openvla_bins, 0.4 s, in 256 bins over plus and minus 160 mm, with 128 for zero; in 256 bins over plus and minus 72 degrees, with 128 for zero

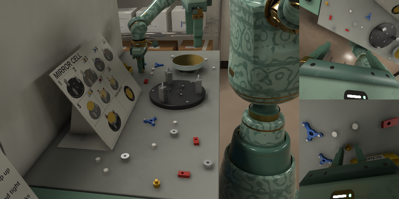R -39 -150 1478, 8 87 48, -20 48 -85, 34. L 118 -172 811, 8 88 48, -6 -47 88, 110. Base. Camera 587, -8 -88 -48

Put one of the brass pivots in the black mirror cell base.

127 129 129 127 128 127 0 128 128 128 128 128 128 255 128 128 128
